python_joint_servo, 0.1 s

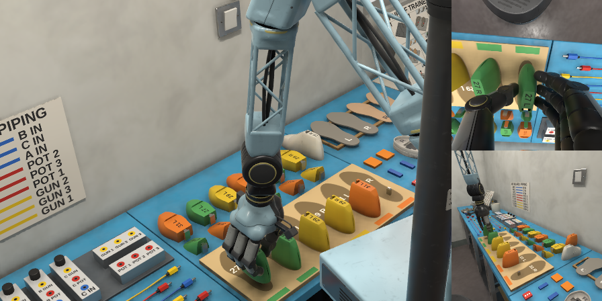R joints -35 30 -3 141 -32 2 -41, 438 229 98, 13 4 -99, -27 96 0, 29, tips 0 -25 175, 30 22 176, 0 27 178, -30 25 178. Torso joints 530. Camera -557 700 1067, 78 -33 -53, -44 -89 -9
arm.servo_j([-0.613, 0.526, -0.047, 2.454, -0.554, 0.036, -0.716])
arm.gripper.move(0.029)
arm.move_thumb(0.000, -0.025, 0.175)
arm.move_index(0.030, 0.022, 0.176)
arm.move_middle(0.000, 0.027, 0.178)
arm.move_ring(-0.030, 0.025, 0.178)
torso.move(0.530)

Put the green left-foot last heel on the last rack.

arm.servo_j([-0.612, 0.530, -0.051, 2.458, -0.560, 0.014, -0.721])
arm.gripper.move(0.015)
arm.move_thumb(0.000, -0.007, 0.168)
arm.move_index(0.030, 0.016, 0.175)
arm.move_middle(0.000, 0.012, 0.173)
arm.move_ring(-0.030, 0.013, 0.174)
